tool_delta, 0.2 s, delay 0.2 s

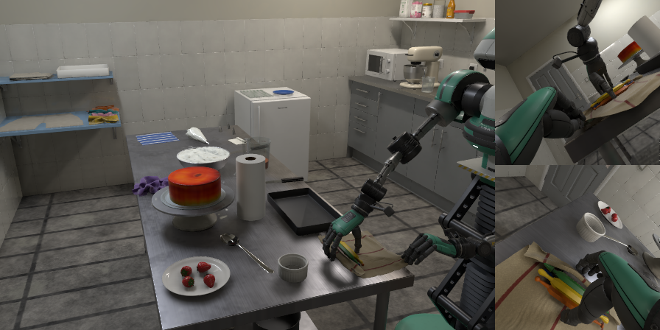R 300 738 1205, -1 100 0, -93 -1 -38, 80, tips 15 -1 124, 21 94 126, 4 94 125, -12 95 121, -27 93 108. L 485 730 1162, -81 58 -11, 57 82 8, 0, tips 14 -45 124, 21 -51 126, 3 -50 126, -12 -47 122, -28 -49 109. Base. Camera 1594, 0 34 94, 100 1 0

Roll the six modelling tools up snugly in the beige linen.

R500500488500500500501t500499501i500500500r500500500l500502500 L500500500t506467482i498521490m502511494l501499501 B500500500
